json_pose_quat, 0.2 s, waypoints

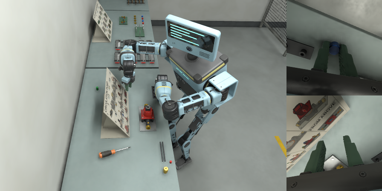R 450 -221 123, 0 0 -100, -85 -52 1, 34. L 251 -89 16, 0 0 -100, 31 95 0, 19. Base. Camera 1012 868 1260, -38 -60 -70, -86 50 4
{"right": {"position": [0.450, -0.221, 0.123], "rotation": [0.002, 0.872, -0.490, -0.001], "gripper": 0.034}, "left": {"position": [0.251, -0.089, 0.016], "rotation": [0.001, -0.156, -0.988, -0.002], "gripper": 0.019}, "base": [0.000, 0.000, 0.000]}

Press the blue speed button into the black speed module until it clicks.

{"right": {"position": [0.450, -0.221, 0.124]}, "left": {"position": [0.255, -0.087, 0.023], "gripper": 0.010}}
